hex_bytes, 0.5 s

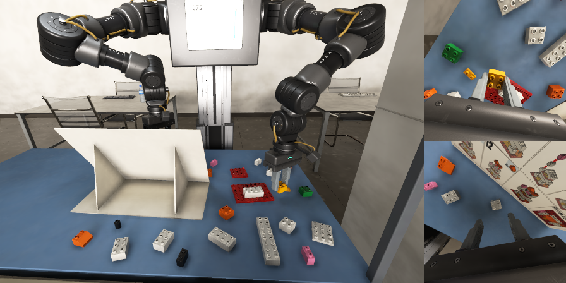R -204 303 716, 0 100 0, -70 1 -72, 52. L 207 373 530, 0 100 0, -88 0 -47, 30. Base. Camera 436, -1 38 92, 100 2 0

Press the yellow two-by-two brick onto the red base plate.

80080080080080080086F53599380B802809BBAFFE800800800
